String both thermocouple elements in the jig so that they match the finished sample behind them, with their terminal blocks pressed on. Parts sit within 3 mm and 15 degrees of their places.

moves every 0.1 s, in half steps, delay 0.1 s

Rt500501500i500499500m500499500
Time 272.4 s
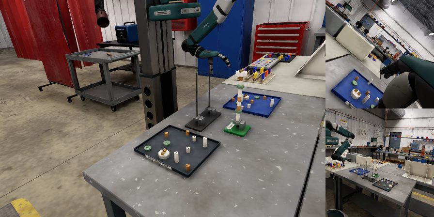C525 R575581548541588475569453445096t515488623i521606624m504606625e583484537

R503502494501500501500t500503501i500498501
R509504486503502506500t500513503i500491502m500493500
R517504475506504509500t500504501i500496501m500495500
R524506465507504510500t500503500m500500501
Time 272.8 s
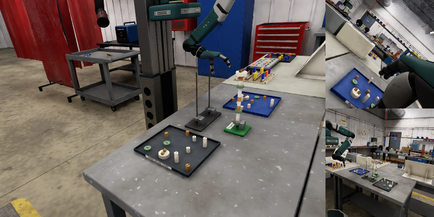C525 R577581545537590477570456443088t515496625i521599626m504601625e583480536

R529510458507504513500t500510501i500494501m500498500
R532510455508504514500t500503500i500495500m500494500
R533510454510504516500t500502499i500492499m500489499
R532510452510504516500t500500499i500499499m500495500
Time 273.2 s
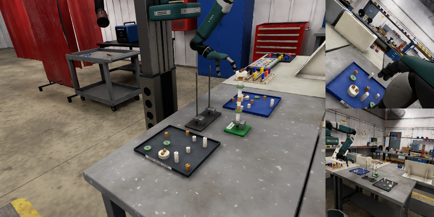C525 R583584536527594481572467439079t515500625i521593626m504595625e581468532

R533510451510504516500t500505500i500499500
R533510451511504514500t500512501i500494501m500496500
R533512451511504514500t500504500i500494500m500494500
R533512451510502516500t500508499i500491499m500488500
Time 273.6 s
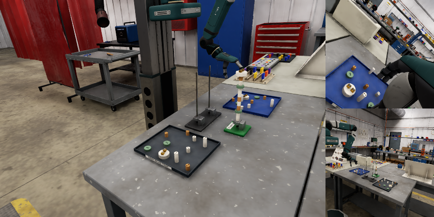C525 R590587526516598488573480434065t515508625i521587626m504590625e579457530

R532514452510502516500t500506499i500492499m500488500
R530518456511502514500t500509500i500489500m500488500
R524526468511502514500t500502500i500496500m500496500
R517530480508500511500t500510499i500493499m500497499
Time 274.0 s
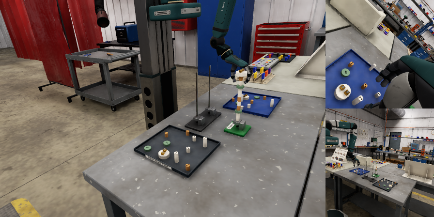C525 R596592517505600496573494432046t515515625i521577625m504577625e577453529

R509528489506498509500t500503500i500495500m500495500
R506522494504500507500t500503500
R503514497t500503500i500498500m500496500
R501506499501500501500t501512498i500493499m500497499
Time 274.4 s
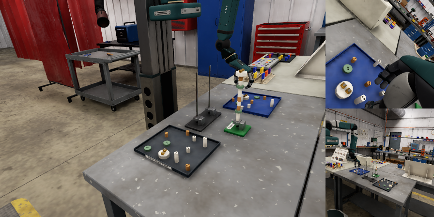C525 R598597516500600500574500433037t515520624i521572625m504572625e578456529

Rt500502500i500499500m500499500
Rt500508498i500494499m500496499
Rt499496501i500502501m500500501
R500502500
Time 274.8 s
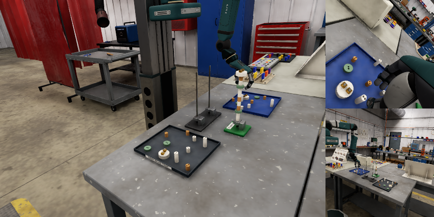C525 R598597516500600500574500433025t515527623i521567625m504569625e578456529

R500508500t500496501m500501501
R500516500
R500520500t500501500i500499500m500499500
R501524501
